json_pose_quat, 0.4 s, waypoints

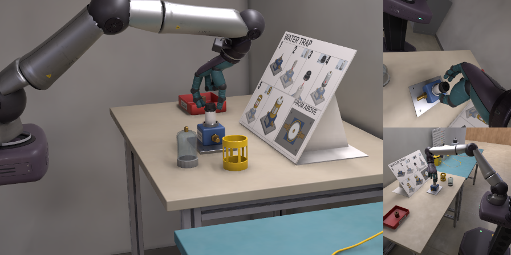R 581 1 115, 0 0 -100, -63 77 0, 42, tips 15 18 124, 24 75 125, 6 75 125, -10 40 66, -21 39 59. Base. Camera 137 -1566 494, 23 94 -26, 97 -25 -3
{"arm": {"position": [0.581, 0.001, 0.115], "rotation": [0.001, 0.337, -0.942, -0.002], "gripper": 0.042, "thumb": [0.015, 0.018, 0.124], "index": [0.024, 0.075, 0.125], "middle": [0.006, 0.075, 0.125], "ring": [-0.010, 0.040, 0.066], "little": [-0.021, 0.039, 0.059]}, "base": [0.000, 0.000, 0.000]}

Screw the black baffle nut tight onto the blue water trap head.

{"arm": {"rotation": [0.003, 0.339, -0.941, -0.001], "gripper": 0.039, "thumb": [0.015, 0.021, 0.124], "index": [0.024, 0.071, 0.125], "middle": [0.006, 0.071, 0.125], "ring": [-0.010, 0.041, 0.065], "little": [-0.022, 0.039, 0.060]}}
